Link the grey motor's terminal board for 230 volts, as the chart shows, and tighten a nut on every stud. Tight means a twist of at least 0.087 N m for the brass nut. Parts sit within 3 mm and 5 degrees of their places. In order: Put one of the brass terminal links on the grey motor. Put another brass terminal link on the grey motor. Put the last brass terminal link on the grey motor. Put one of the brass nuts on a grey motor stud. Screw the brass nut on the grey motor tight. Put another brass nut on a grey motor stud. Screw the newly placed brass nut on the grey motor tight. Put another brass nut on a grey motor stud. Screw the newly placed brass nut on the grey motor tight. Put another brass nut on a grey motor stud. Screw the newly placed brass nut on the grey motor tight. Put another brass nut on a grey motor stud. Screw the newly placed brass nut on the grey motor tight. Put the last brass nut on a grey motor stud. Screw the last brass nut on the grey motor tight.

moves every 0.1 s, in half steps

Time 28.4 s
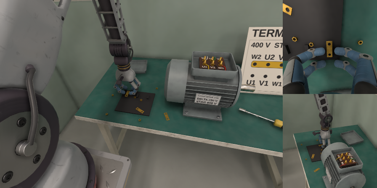C542 R473630398500600500403500526021t518482631i518519631m482518631r482482631e467479363

R502506501
R500506500
R500504500
R500502500
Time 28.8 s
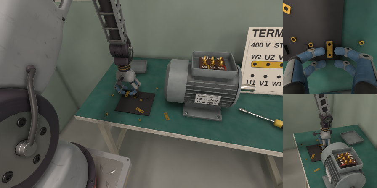C542 R474631398500600500403500526021t518482631i518519631m482518631r482482631e467480364

R500502500
hold
hold
Rt500504500i500497500m500497500r500503500
Rt500506500i500495500m500495500r500505500
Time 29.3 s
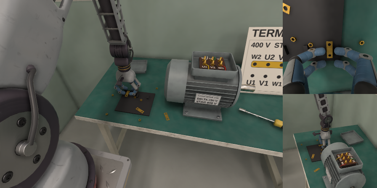C542 R474631398500600500403500526018t518484631i518517631m482517631r482483631e467481364

Ri500495500m500495500r500505500
Rt500504500i500495500m500495500r500505500
Rt500498500i500499500m500495500r500505500
Rt500498499m500495500r500505500
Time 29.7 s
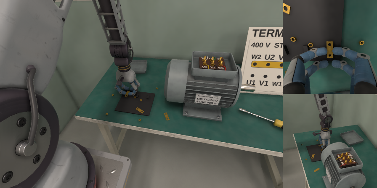C542 R474631398500600500403500526012t518486631i518514631m482511631r482489631e467480364

Ri500500499m500495500r500505500
Rm500495500r500505500
Rt500501500i500499500m500497500r500503500
Rt500503499i500495498m500497498r500503498
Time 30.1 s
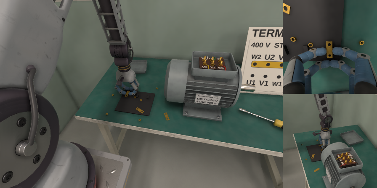C542 R474631398500600500403500526013t518485631i518514631m482507631r482493631e467481364

Rt500506498i500492497m500494496r500506496
R500498500
R500492500t500505498i500493497
R498484499
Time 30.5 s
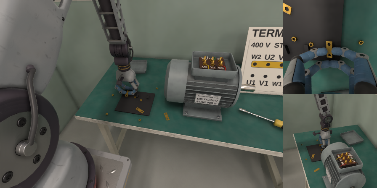C542 R474630398500600500403500526006t518488630i518510630m482506630r482494630e467480363

R498482499
R500482500t500503499
R502482501t500502499i500497499m500494497r500506497
R502484501t500500502i500501503m500499501r500501501
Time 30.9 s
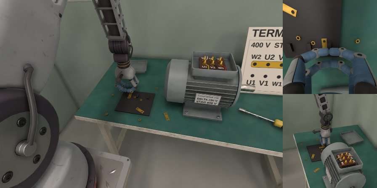C542 R473626398500600500403500526000t518492629i518506628m482506630r482494630e467477361

R500506500t500503502i500498503m500498501r500502501
hold
Rt500501500i500500501m500498499r500502499
Rt500503498i500496498m500494497r500506497
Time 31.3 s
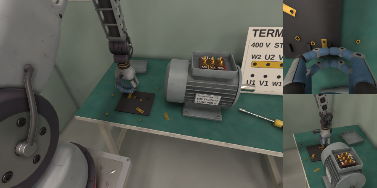C542 R473627398500600500403500526000t518493631i518506631m482506632r482494632e467477362

Rt500505497i500493496m500491495r500509495
R500500500500502500500t500503498i500495497m500493496r500507496
R498498499500508500500t500492500i500507500m500506499r500494499
R498496499500516500500t500480500i500521500m500520499r500480499
R498496499500520500500t500476500i500526500m500525499r500475499
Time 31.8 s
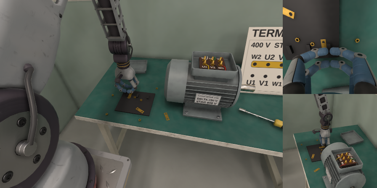C542 R473627398500600500405500532010t518485631i518511630m482511630r482489630e466477362

R499496497500520500500m500521500r500479500
R499496497500522500500m500511500
R499496497500526500500t500498500
R499496497500528500500
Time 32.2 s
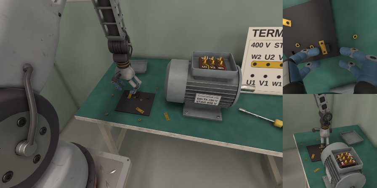C542 R473626397500600500412500547047t518468631i518531630m482531630r482469630e466476361

R499494497500530500500
R499494497500530500500
R499494497500532500500
R500496496500532500500
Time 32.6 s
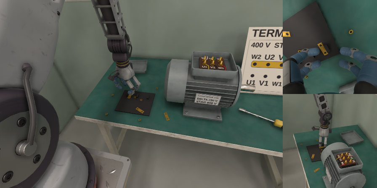C542 R473625397500600500425500566048t518468631i518532630m482531630r482468630e466475360

R500496496500534500500
R498496495500534500500
R498498495500534500500
R497500494500534500500
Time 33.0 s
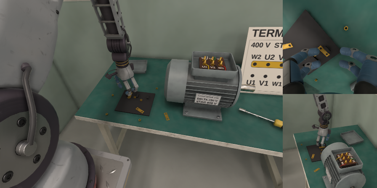C542 R473624396500600500444500583048t518468631i518532630m482531630r482468630e466474360

R497504494500536500500
R498506495500536500500
R499508497500534500500
R499506497500534500500
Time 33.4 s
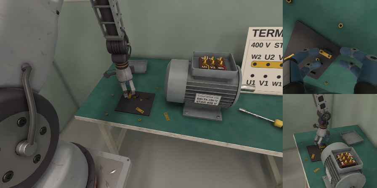C542 R472625395500600500468500595048t518468631i518532630m482531630r482468630e466474360

R499506497500534500500
R499506497500532500500
R499506497500530500500
R498506499500530500500
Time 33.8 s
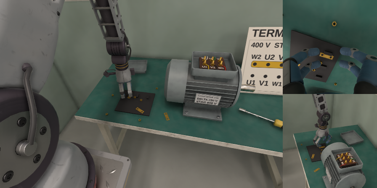C542 R472626394500600500492500600048t518468631i518532630m482531630r482468630e466475361

R498504499500528500500
R498504499500526500500
R499504497500524500500
R499506497500522500500
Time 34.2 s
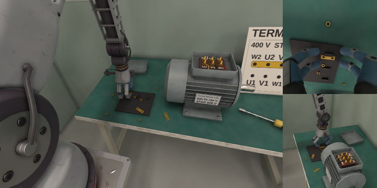C542 R472627394500600500512500599048t518468631i518532630m482531630r482468630e466476361

R499504497500520500500
R501504498500518500500
R501502498500514500500
hold
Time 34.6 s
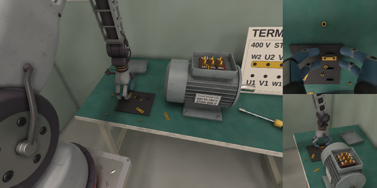C542 R472628393500600500525500597048t518468631i518532630m482531630r482468630e466477362

hold
hold
R499508502
R497514501500498500500
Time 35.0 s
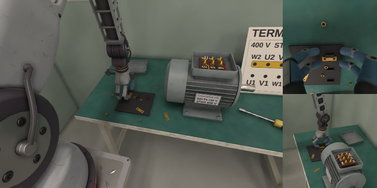C542 R472629393500600500525500597048t518468631i518532630m482531630r482468630e466477362

R498516499
R498512499500498500500
R500508500
hold
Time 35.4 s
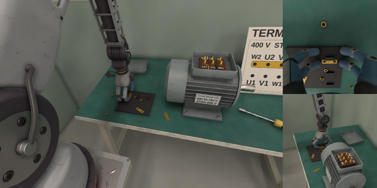C542 R471631393500600500524500597048t518468631i518532630m482531630r482468630e466479363

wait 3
R500502500
hold
R500504500
hold
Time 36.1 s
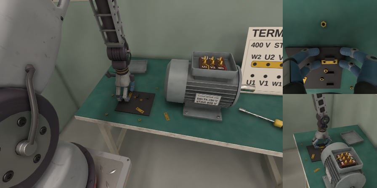C542 R472632393500600500524500597047t518468631i518531630m482531630r482468630e466480363

R500504500
hold
hold
R500502500i500500501m500501501
hold
hold
Rr500501501
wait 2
Rt500503500i500497500m500497500r500503500
Rt500504500i500495500m500495500r500505500
Ri500495500m500495500r500505500
Rt500505500i500495500m500495500r500505500
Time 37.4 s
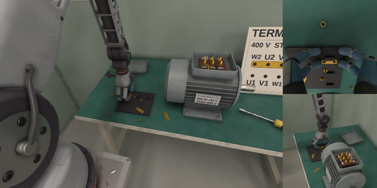C542 R472632393500600500524500597040t518472631i518528630m482528631r482472630e466480363

Rt500505500i500495500m500495500r500505500
Ri500495500m500495500r500505500
Ri500495500m500500501r500500501
Rt500502500i500495500m500500499
